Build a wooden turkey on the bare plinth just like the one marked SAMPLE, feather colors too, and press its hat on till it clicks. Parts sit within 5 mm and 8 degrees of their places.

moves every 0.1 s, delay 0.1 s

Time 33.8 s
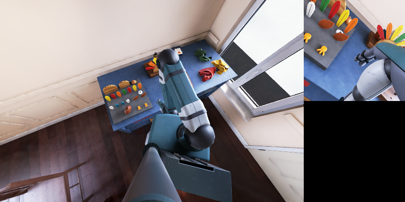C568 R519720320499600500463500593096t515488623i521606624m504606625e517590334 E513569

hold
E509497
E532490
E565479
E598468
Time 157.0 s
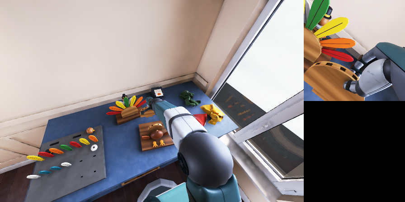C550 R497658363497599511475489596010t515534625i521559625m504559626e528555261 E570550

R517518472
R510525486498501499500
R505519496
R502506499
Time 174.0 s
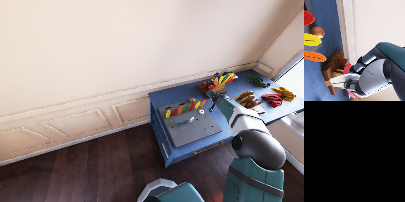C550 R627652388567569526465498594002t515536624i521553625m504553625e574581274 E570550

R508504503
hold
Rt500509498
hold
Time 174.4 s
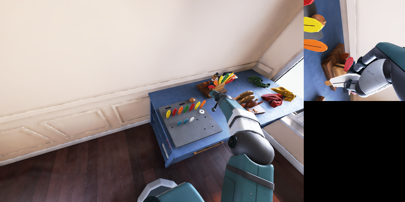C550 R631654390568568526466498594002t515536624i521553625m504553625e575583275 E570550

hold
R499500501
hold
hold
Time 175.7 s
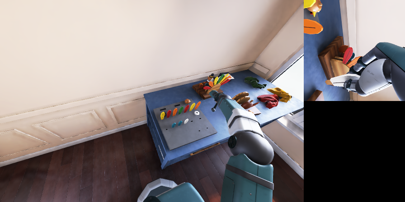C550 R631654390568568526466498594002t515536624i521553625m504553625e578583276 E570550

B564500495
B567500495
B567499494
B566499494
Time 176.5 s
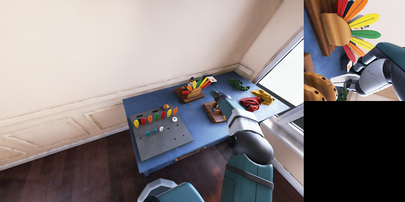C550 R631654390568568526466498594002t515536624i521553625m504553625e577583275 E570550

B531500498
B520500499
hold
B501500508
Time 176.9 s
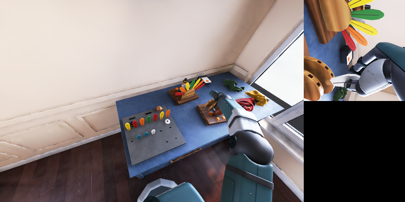C550 R631654390568568526466498594002t515536624i521553625m504553625e574583275 E570550

B499500523
R498500500 B500500541
R499500501 B500500555
R499499501 B500500564
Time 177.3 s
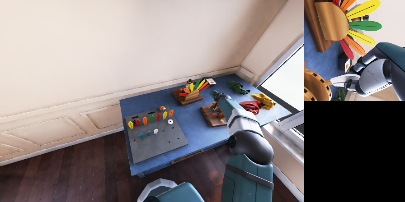C550 R630654390568568526466498594002t515536624i521553625m504553625e572583276 E570550

R499499500 B500500568
R499500500500500500500 B500500565
B500500558
R501500499 B500500546
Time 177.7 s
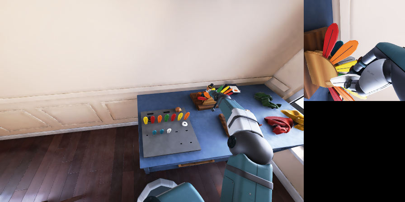C550 R630654390568568526465498594002t515536624i521553625m504553625e573584276 E570550

B500500530
R501500499 B500500513
R502500499
hold
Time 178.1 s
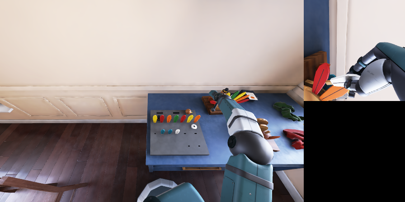C550 R631654390568568526466498594002t515536624i521553625m504553625e574583275 E570550

hold
hold
R516499488500503500500
R532498477500505500500
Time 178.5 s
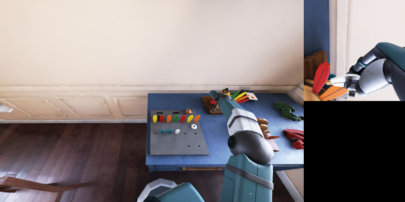C550 R631654390568568526466498594002t515536624i521553625m504553625e575583274 E570550

R539498471500507500500t500510497m501497499
R540499470500507500500
R541499470500507500500
R542499470500507500500
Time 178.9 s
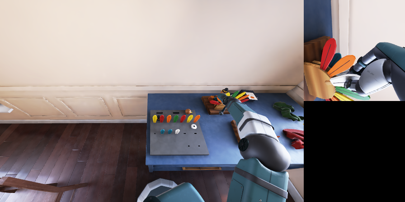C550 R648653377571568519476498597002t515536624i521553625m504553625e582579269 E570550

R543497470500507500500
R542497470500508501500
R541498470500508501500
R541498470500507500500
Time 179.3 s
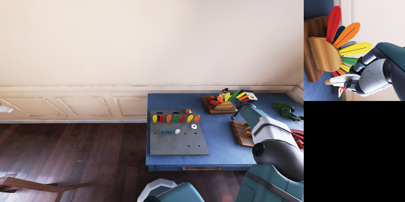C550 R666653365572569511487498599002t515537624i521553625m505553625e588579264 E570550

R542498470500507500500
R542499471500507500500
R542502472500507500500
R541507473500507500500
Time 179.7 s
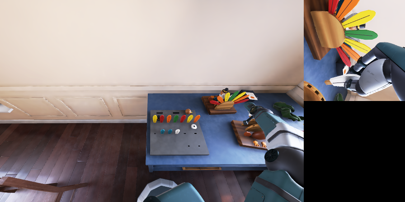C550 R683652352572569504497498600002t515537624i521553625m505553625e595581260 E570550

R533513478500505500500
R523517485500503499500
R512512492
R504504497500501500500t501510496i500495498m500496498
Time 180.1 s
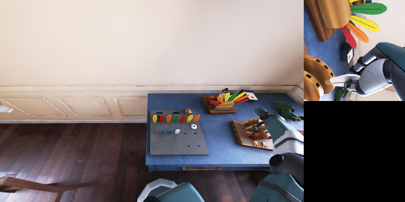C550 R696658344573569499504498600002t515537624i521553625m505553625e600587259 E570550

hold
hold
hold
hold
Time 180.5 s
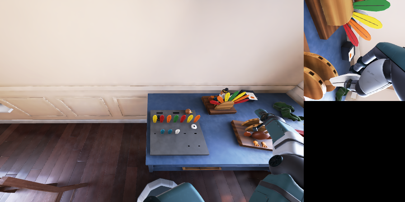C550 R696658344573569498504498600002t515537624i521553625m504553625e600587258 E570550

hold
R501500500
hold
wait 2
R504507501502500498500
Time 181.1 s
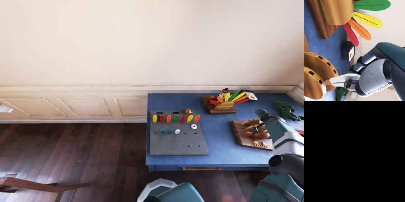C550 R696658344573569498505498600002t515537624i521553625m504553625e601588259 E570550

R507514503503500497500
R506511502502500498500
hold
hold
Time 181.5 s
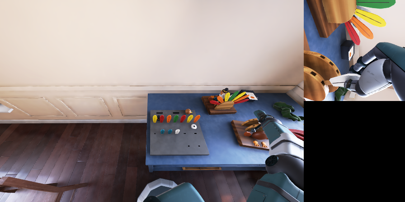C550 R698662344574567500505495600001t515537624i521553625m504553625e602592259 E570550

hold
R501503500
R501504499
R501504499500500500500
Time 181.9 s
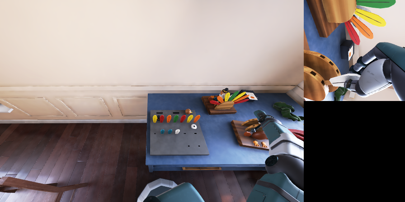C550 R699663344575567500505495600001t515537624i521553625m504553625e602592259 E570550

R501504499
R502505499
R502505500t502509497
hold
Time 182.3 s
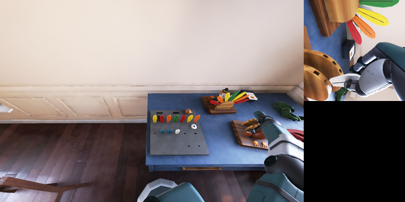C550 R699665344575567499505495600002t515537624i521553625m504553625e602594259 E570550

hold
hold
R501502499
R502505499499500499500
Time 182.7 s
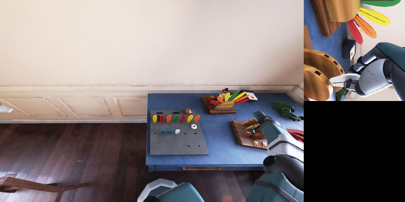C550 R699665344575567499505495600002t516537624i521553625m504553625e603594260 E570550

R502507499
R502507499
R502504499
R501501500
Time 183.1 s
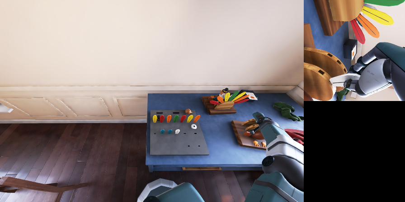C550 R700668344575566499505496600002t516537624i521553625m504553625e603597260 E570550

hold
hold
Rt500505499i500497499m500498499
Rt501500500i500499500m500499500
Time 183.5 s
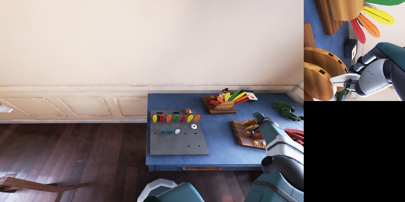C550 R700668344575566499505496600002t516536624i521553625m504553625e603597260 E570550

Rt500498500i500502500m500502500
Rt500496500i500504500m500505500
Rt500491500i500512501m500509500
Ri500511500m500511500
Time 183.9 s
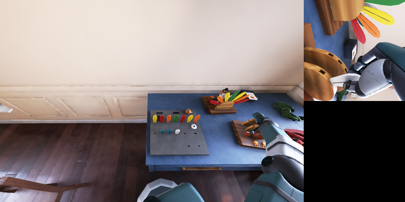C550 R700668344575566499505496600011t516532624i521558626m504558625e603597260 E570550

Rt500496500i500507500m500508500
hold
hold
Rt499501500
R498495500
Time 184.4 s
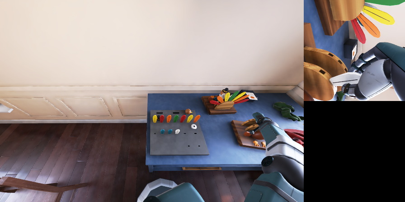C550 R700668344575566499505496600023t516528624i521565626m504566625e603597260 E570550

R493487500500499500500
R486480501
R479478501501499501500
R469482500502499503500
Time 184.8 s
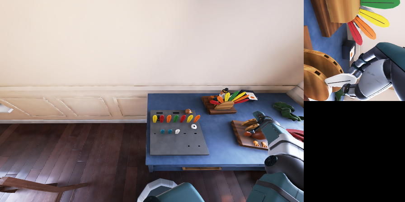C550 R696662344575566500503495600022t515528624i521565626m504566625e600587259 E570550

R457490498502499504500
R448496496503499505500
R446499495504499507500
R446501497504499508500
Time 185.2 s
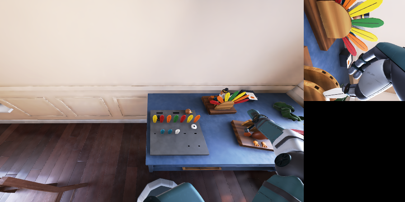C550 R677658343571570505502491600022t515528624i521565626m504566625e591571257 E570550

R447503499504499508500
R446504500504499509500
R446504498504500509500
R446504496504500510500
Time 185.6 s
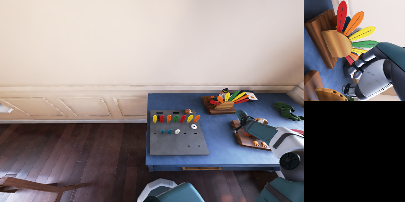C550 R654659343562577510502485599022t515528624i521565626m504566625e582562255 E570550

R446505496504500510500
R447505498504500510500
R447504499504500511500
R448504499503500511500
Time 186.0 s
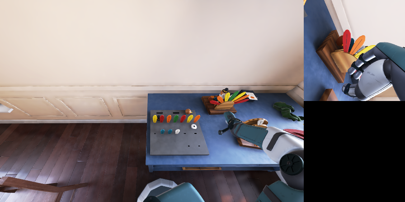C550 R630661341551585516505479598022t515528624i521565626m504566625e573555254 E570550

R447505498503500511500
R446506497503500511500
R446505498503500511500
R446506499502499511500
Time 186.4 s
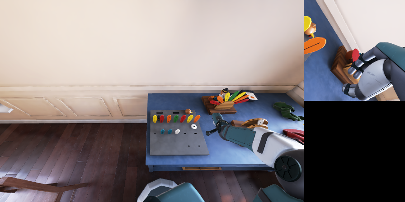C550 R607664340537591520509475597022t515528624i521565626m504566625e565551253 E570550

R445507499502499511500
R445507498502499511500
R445506495501498511500
R445506494501498510500
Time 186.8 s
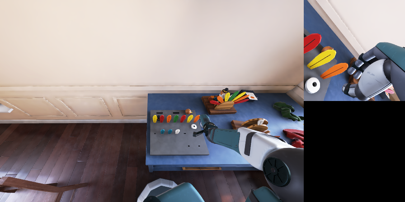C550 R584667339522595523511474596022t515528624i521565626m504566625e558549253 E570550

R445507495501497510500
R446507497500497510500
R448506498499497509500
R447507499499496509500
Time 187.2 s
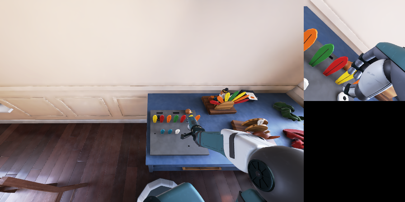C550 R561670337507597524511475596022t515528624i521565626m504566625e550549254 E570550

R445510499499495508500
R444511499499495508500
R444512498499494507500
R449513497499494506500
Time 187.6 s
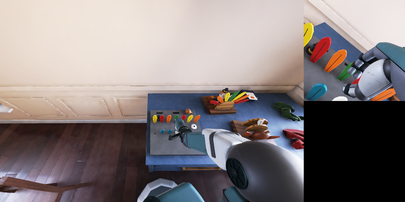C550 R538674336494597523507478597022t515528624i521565626m504566625e541551257 E570550

R456515498499495505500
R468512500499497504500
R484506500
hold
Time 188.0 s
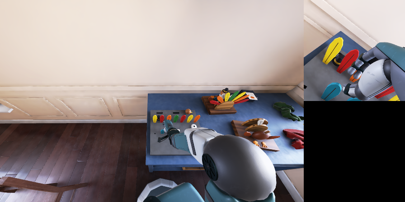C550 R522679336487597521503480598022t515528624i521565626m504566625e536554261 E570550

hold
hold
R498516501501500501500
R497530501501501502500
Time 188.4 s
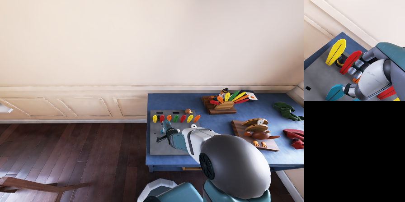C550 R521680336486597521503479598022t515528624i521565626m504566625e535556263 E570550

R498533501
R500527501
R501515499
hold
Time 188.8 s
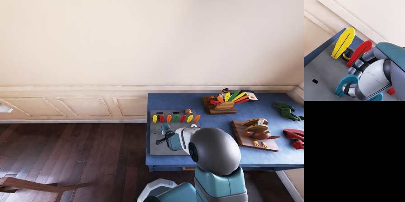C550 R521693336485597521504479598022t515528624i521565626m504566625e534565270 E570550

R500500500
hold
Rt500504500i500494500m500495500
hold
Ri500494499m500495500
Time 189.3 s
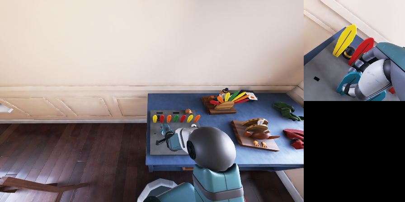C550 R521693336485597522504479598018t515530624i521563626m504563625e534565270 E570550

Rt500503500i500494499m500495500
Rt500503500i500495500m500495500
Rt500503500m500495500
Rt500504500i500496500m500495500
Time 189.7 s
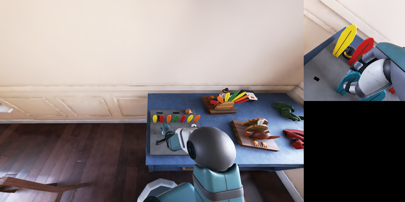C550 R521693336485596522504479598008t515534624i521556625m504557625e534565270 E570550

Rt500504500i500495500m500495500
R500499500t500500501i500497500m500497500
R500494500t500503499i499497499m500499499
R499488500t501508497i499496497m500499498
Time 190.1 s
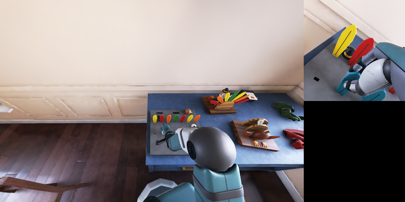C550 R521693336485597522504479598004t515534625i522553626m504553626e534564270 E570550

R499483500t501512496i499495497
R502480499t501510497m500498499
R512475492500501498500t501510497i500493498m500496499
R524470484501501496500
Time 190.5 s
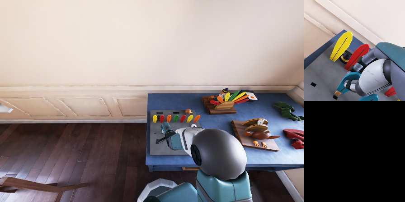C550 R521685336486597522504479598002t515537624i521553625m504554625e536557263 E570550

R535471481501502494500
R543475484501504494500
R548480488501504493500
R550483490501504492500
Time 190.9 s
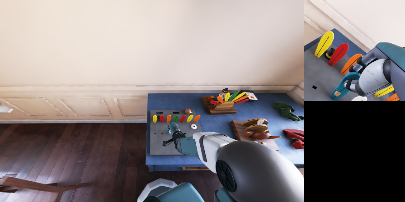C550 R537673329494597524506476597002t515536624i522553625m504554625e543547253 E570550

R551484492501504491500
R552484494500504491500
R554487496500504490500
R555490498500504489500
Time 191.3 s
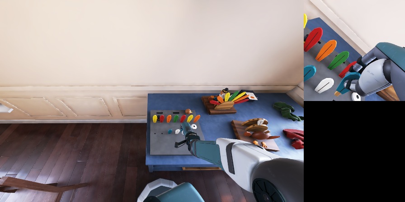C550 R558666326508597525509474596002t515536624i522553625m504554625e550543246 E570550

R555492500499503489500
R554494501499503489500
R553495502499502489500
R553495504498502488500
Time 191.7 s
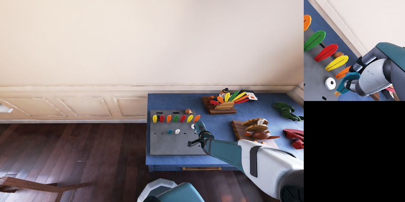C550 R581663326524594523509474596002t515536624i522553625m504554625e557544245 E570550

R554496504497501488500
R554497505497501488500
R555499507497501489500
R555500508497501489500
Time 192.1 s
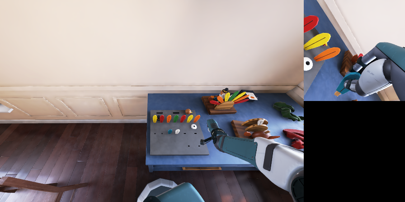C550 R604661329540590519506476597002t515536624i522553625m504554625e565547247 E570550

R555502508496500488500
R555503508496500488500
R554504509496500489500
R552505511496499490500
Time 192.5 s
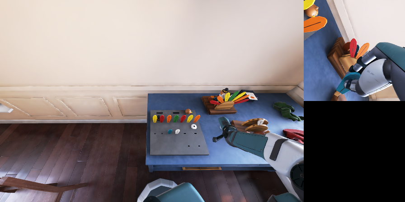C550 R628662332554583514502482598002t515536624i522553625m504554625e574553251 E570550

R551504513496499490500
R551503514496499491500
R552505513496499491500
R552508512496499492500
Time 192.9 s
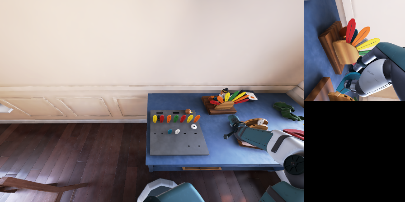C550 R650664338565576510499488599002t515536624i522553625m504554625e584563255 E570550

R550512514496500493500
R547513515497500493500
R542515515498499494500
R536516512498500495500
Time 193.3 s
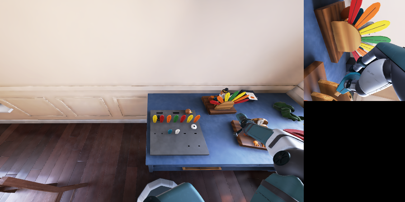C550 R672668343572569506498494600002t515536624i522553625m504554625e593578260 E570550

R520510508
R506503503
hold
hold
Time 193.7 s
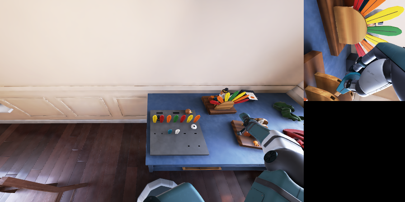C550 R680672346574567505497496600002t515536624i522553625m504554625e596584261 E570550

hold
hold
R508504500503502500500
R516508500506504500500
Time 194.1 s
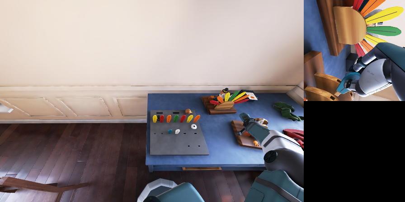C550 R680672346574567505498495600002t515536624i522553625m504554625e596585261 E570550

R513507500
R504502501
hold
hold
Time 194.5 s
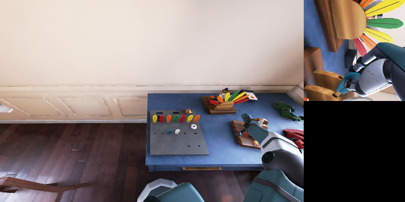C550 R684674346575566506501491600002t515536624i522553625m504554625e598588262 E570550

R502501500499499499500
R504502500497499499500
R504502500
R504502501
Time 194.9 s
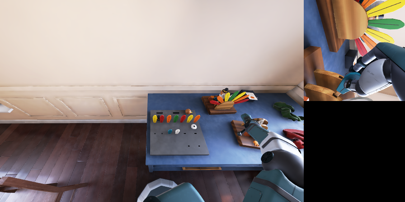C550 R685674346575566505500493600002t515536624i522553625m504554625e598590262 E570550

R504502500
R504503500
R504503500
R504503499
